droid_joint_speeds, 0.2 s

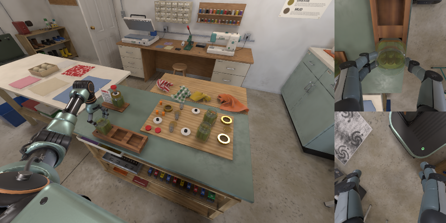R joints -40 8 86 6 -56 -50, 52 -300 639, -18 -4 -98, 61 78 -15, 126, tips 0 -75 146, 12 74 147, -12 74 147. L joints 31 48 60 40 -99 -25, 491 615 992, 0 0 -100, -100 6 0, 56, tips 0 39 145, 12 -34 146, -12 -34 146. Torso joints 822. Base. Camera 129 33 1588, 67 26 -69, 37 -93 0

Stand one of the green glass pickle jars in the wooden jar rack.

[0.00, 0.00, 0.00, 0.00, 0.00, 0.00, 0.00, 0.000, 0.000, 0.000, 0.000, 0.000, 0.000, 0.000, 0.000, 0.000, -0.02, -0.02, -0.03, -0.01, 0.05, -0.01, 0.67, 0.000, 0.000, 0.000, 0.000, 0.000, 0.000, 0.000, 0.000, 0.000, 0.000, 0.000, 0.000, 0.00]
